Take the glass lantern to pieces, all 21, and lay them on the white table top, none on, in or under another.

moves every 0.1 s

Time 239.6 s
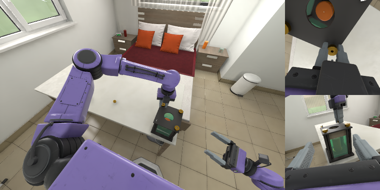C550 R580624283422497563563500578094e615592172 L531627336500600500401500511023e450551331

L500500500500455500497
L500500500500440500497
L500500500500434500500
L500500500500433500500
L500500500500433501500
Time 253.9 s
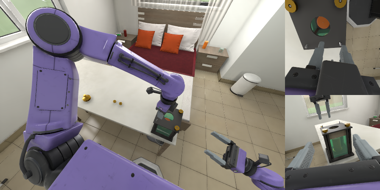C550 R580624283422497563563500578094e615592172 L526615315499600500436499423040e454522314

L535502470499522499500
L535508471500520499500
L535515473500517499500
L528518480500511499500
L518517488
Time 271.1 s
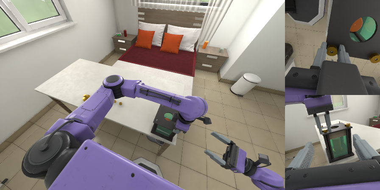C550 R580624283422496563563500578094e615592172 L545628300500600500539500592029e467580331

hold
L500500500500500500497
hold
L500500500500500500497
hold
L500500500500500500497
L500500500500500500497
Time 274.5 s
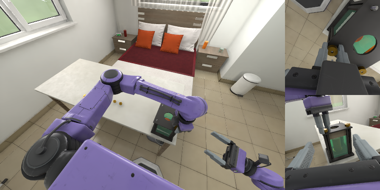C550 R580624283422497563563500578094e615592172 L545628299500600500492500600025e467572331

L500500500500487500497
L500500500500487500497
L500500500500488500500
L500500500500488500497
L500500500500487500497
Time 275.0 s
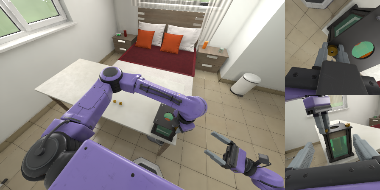C550 R580624283422496563563500578094e615592172 L545628299500600500470500595025e467569331

L500500500500487500500
L500500500500487500497
L500500500500487500497
L500500500500487500497
L500500500500489500497
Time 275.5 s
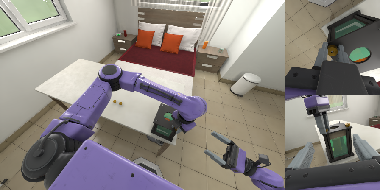C550 R580624283422496563563500578094e615592172 L545628299500600500451500587025e467566331

L500500500500493500497
L500500500500497500497
L500500500500499500497
L500500500500500500497
L500500500500500500497
L500500500500493500497
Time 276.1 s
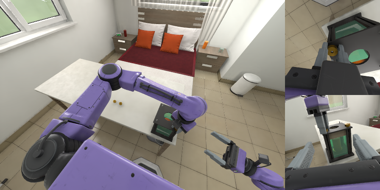C550 R580624283422497563563500578094e615592172 L545628299500600500446500584025e467565331

L500500500500473500497
L500500500500452500500
L500500500500439500500
L500500500500435500500
L500500500500435500500
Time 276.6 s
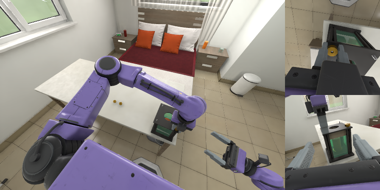C550 R580624283422496563563500578094e615592172 L545628299501600499405501530025e468555329

L500500500500435501500
L500499500500434501500
L500499500500434501497
L500500500500515500497
L500500500500538499497
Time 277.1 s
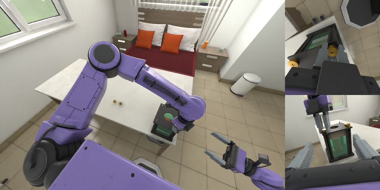C550 R580624283422496563563500578094e615592173 L545628299500600500412500452024e470542323

L500500500500537499497
L500500500500511500497
L500500500500502500497
L500500499500499500515
hold
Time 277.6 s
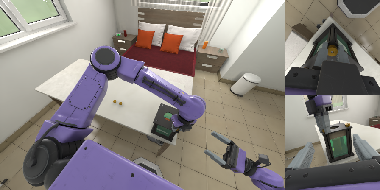C550 R580624283422496563563500578094e615592172 L545628299500600499402500481025e470546325

hold
hold
hold
L500500500500507500500
L500500501500528500500
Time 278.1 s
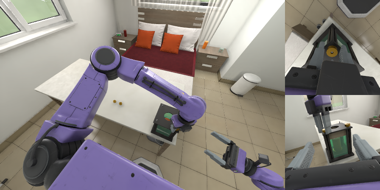C550 R580624283422496563563500578094e615592172 L545628299500600499401500486038e470546325

L500499502500549500500
L500499501500562500500
L499500501500566500500
L499500500500560500500
L500500501500539500500
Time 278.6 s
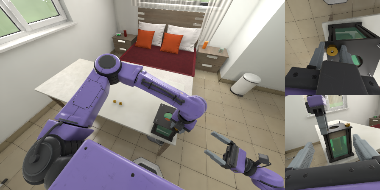C550 R580624283422497563563500578094e615592172 L545628299499600499428500570038e469554328

L500500500500518500500
hold
hold
hold
L500500500500499500497
hold
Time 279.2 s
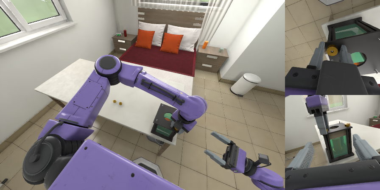C550 R580624283422497563563500578094e615592172 L545628299499600499434500575035e469555329

hold
L500500500500500500497
hold
L499500500500500500497
hold
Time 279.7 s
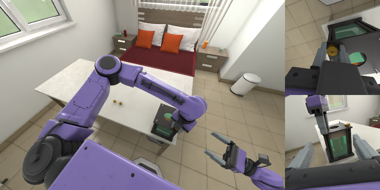C550 R580624283422496563563500578094e615592172 L545628299499600499434500575029e469555329

L500500500500500500497
hold
L500500500500500500497
hold
L499500500500500500497
hold
L499500500500500500497
L500500500500500500497
L500500500500500500497
L500500500500500500497
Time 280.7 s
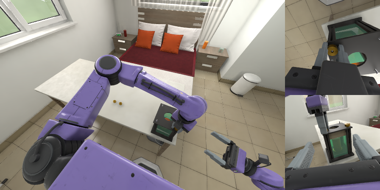C550 R580624283422497563563500578094e615592172 L545628299499600499434500575025e469555329

L500500500500500500497
L500500500500500500497
L500500500500500500497
L500500500500500500497
L500500500500500500497
L500500500500500500497
L500500500500500500497
L500500500500500500497
L500500500500500500497
L500500500500500500497
L500500500500499500500
L500500500500495500497
L500500500500491500500
L500500500500488500500
L500500500500487500500
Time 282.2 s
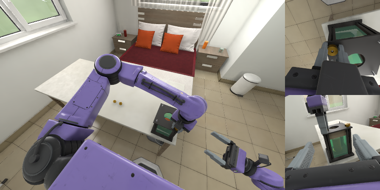C550 R580624283422497563563500578094e615592172 L545628299499600499427500569025e469554328

L500500500500487500500
L500500500500487500500
L500500500500487500500
L500500500500487500500
L500500500500487500500
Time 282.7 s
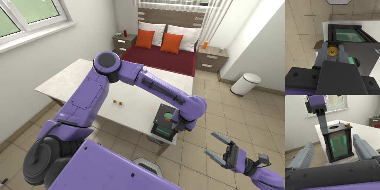C550 R580624283422496563563500578094e615592172 L545628300499600499415500553025e469551327

L500500500500487500500
L500500500500487500500
L500500500500487500500
L500500500500487500500
L500500500500487500500
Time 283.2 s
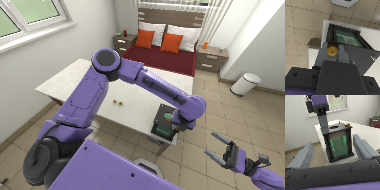C550 R580624283422496563563500578094e615592172 L545628300500600499407500536025e470548326

L500500500500487500500
L500500500500487500500
L500500500500487500497
L500500500500487500497
L500500500500487500500
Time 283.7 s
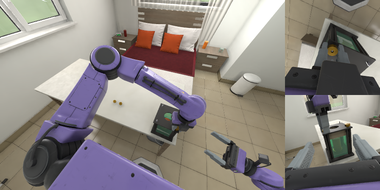C550 R580624283422497563563500578094e615592172 L545628299500600499401500516025e470545325

L500500500500487500497
L500500500500488500500
L500500500500488500497
L500500500500487500497
L500500500500488500497
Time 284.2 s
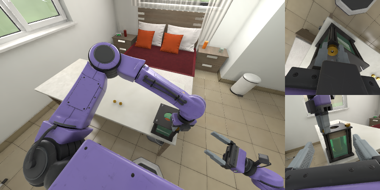C550 R580624283422497563563500578094e615592172 L545628300500600499400500494025e471542323

hold
L500500500500497500497
L500500500500499500497
L500500500500500500497
L500500500500500500497
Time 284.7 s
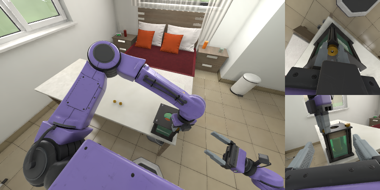C550 R580624283422497563563500578094e615592172 L545628300500600499401500488025e471541323

L500500500500494500497
L499500500500475500497
L499500500501457500500
L499500500501445500500
L500500499500442500500
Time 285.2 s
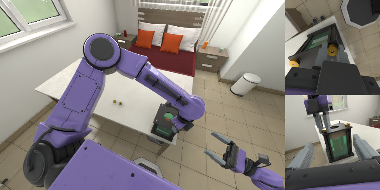C550 R580624283422496563563500578094e615592172 L545628300501600500421500439025e472535318

L500499499500441500500
L500499500500441500500
L500499500500444500497
L499499500500461500497
L500499500500469500497
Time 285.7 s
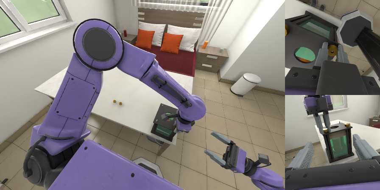C550 R580624283422496563563500578094e615592172 L545628300501600500485500401024e476524307

L500499500500467500497
L500499500500472500497
L500499500500480500497
L500499500500490500497
L500499499500496500497
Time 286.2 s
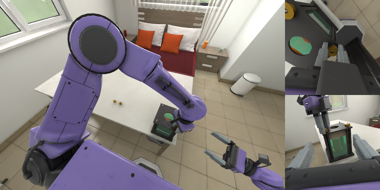C550 R580624283422497563563500578094e615592172 L545628300501600500522500402023e479521301

L500499499500499500497
L500499499500500500497
L500499499500500500497
L500499500500500500497
L500498500500500500497
L500498500500500500497
L500498500500500500497
hold
L500498500500500500497
L500498500500500500497
L500500500500500500515
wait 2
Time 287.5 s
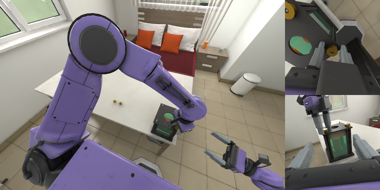C550 R580624283422496563563500578094e615592172 L546628300501600500522500402038e479521301

hold
hold
L499500500500511500500
L499500500500535500500
L499500500500556500500
L500500500500568500500
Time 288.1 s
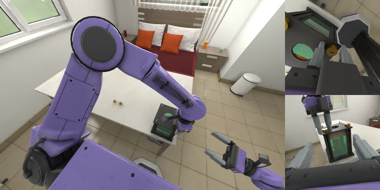C550 R580624283422496563563500578094e615592173 L545628300501600500487500401038e477524306

L500500500500571500500
L501500500500571500500
L500500500500571500500
L500500500500571500500
L500500500500571500500
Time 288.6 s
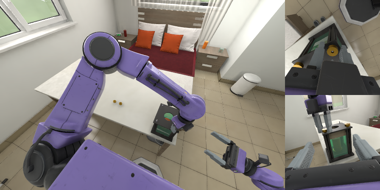C550 R580624283422497563563500578094e615592172 L545628299500600499409500458038e472535318

L500500500500571500500
L500500500500572500500
L499500500500572500500
L499500500500571500500
L499500500500571500500
